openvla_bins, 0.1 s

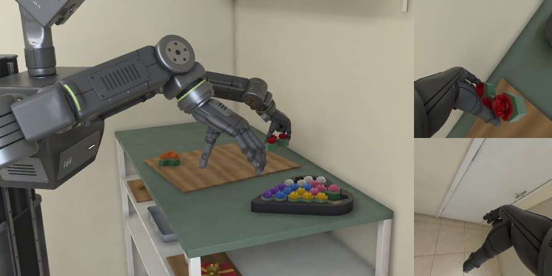R 41 45 888, 4 96 28, 97 3 -24, 81, tips 13 -10 103, 18 89 104, 3 89 105, -11 90 102, -24 88 86. L 232 3 1716, -6 84 54, -95 12 -29, 46, tips 12 1 106, 13 -78 107, 6 -38 52, -8 -35 47, -18 -35 42. Base. Camera 603, -4 -96 -28

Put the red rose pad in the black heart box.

128 128 128 128 128 128 255 128 128 128 128 128 128 128 128 128 128 128 128 128 128 128 133 132 115 128 137 130 99 128 128 128 128 128 128 128 128 128 128 128 128 128 128 128 128 128 128
